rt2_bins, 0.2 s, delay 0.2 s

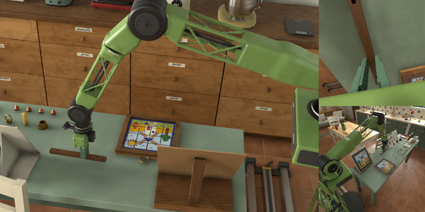R 953 135 49, 0 0 -100, 6 -100 0, 18. Base. Camera 410 1330 1262, 16 -79 -59, -97 -24 5

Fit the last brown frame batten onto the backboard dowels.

0 108 109 128 128 128 153 232 128 128 128
